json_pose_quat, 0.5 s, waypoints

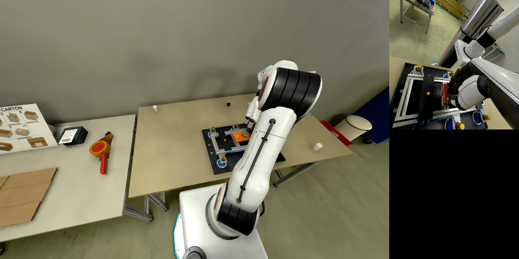R 413 -287 138, -1 0 -100, -88 48 1, 22, tips 20 44 176, 34 88 179, 9 87 178, -14 58 85, -31 57 77. Base. Camera 16 140 726, 62 -12 -78, -19 -98 0
{"arm": {"position": [0.413, -0.287, 0.138], "rotation": [0.006, 0.510, -0.860, 0.000], "gripper": 0.022, "thumb": [0.020, 0.044, 0.176], "index": [0.034, 0.088, 0.179], "middle": [0.009, 0.087, 0.178], "ring": [-0.014, 0.058, 0.085], "little": [-0.031, 0.057, 0.077]}, "base": [0.000, 0.000, 0.000]}

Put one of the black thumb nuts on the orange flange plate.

{"arm": {"rotation": [0.003, 0.796, -0.605, 0.003], "gripper": 0.036, "thumb": [0.021, 0.037, 0.176], "index": [0.034, 0.096, 0.178], "middle": [0.009, 0.095, 0.178], "ring": [-0.014, 0.057, 0.089], "little": [-0.030, 0.056, 0.080]}}
